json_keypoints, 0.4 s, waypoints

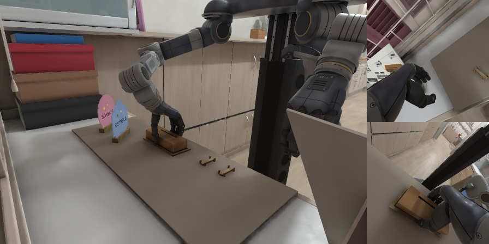R 420 -63 36, 0 1 -100, -99 -12 -1, 52, tips 15 11 124, 21 78 125, 4 78 125, -12 78 122, -27 77 109. L 361 346 151, 0 -1 -100, -99 -10 0, 40, tips 15 -20 124, 21 -74 126, 4 -75 125, -12 -75 122, -28 -77 109. Base. Camera 770 541 328, -54 -78 -32, -82 57 2
{"right": {"points": [419.4, -65.1, 156.5, 455.7, -59.0, 36.7, 384.2, -67.8, 36.3], "thumb": [15.3, 11.2, 124.3], "index": [20.9, 78.2, 125.4], "middle": [4.5, 78.2, 125.2], "ring": [-12.3, 78.0, 121.6], "little": [-26.9, 77.2, 108.6]}, "left": {"points": [361.6, 347.2, 271.0, 331.3, 343.4, 151.1, 390.9, 349.4, 150.9], "thumb": [15.2, -19.6, 124.2], "index": [20.6, -74.4, 125.5], "middle": [4.0, -74.6, 125.1], "ring": [-12.3, -75.0, 121.5], "little": [-27.6, -77.1, 108.9]}, "base": [0.0, 0.0, 0.000]}

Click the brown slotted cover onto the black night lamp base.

{"right": {"points": [419.2, -65.1, 148.5, 448.4, -60.0, 28.7, 391.5, -66.8, 28.3], "thumb": [16.0, 47.0, 115.5], "index": [20.4, 60.9, 122.4], "middle": [4.3, 67.1, 122.7], "ring": [-12.0, 73.1, 120.9], "little": [-27.2, 74.6, 108.7]}, "left": {"points": [360.8, 346.3, 271.0, 330.8, 343.3, 151.0, 390.4, 350.1, 150.9], "thumb": [15.3, -19.2, 124.2], "index": [20.6, -74.0, 125.0], "middle": [4.0, -74.5, 125.0], "ring": [-12.3, -75.6, 121.5], "little": [-27.6, -77.6, 109.0]}, "base": [-0.2, -0.1, 0.000]}
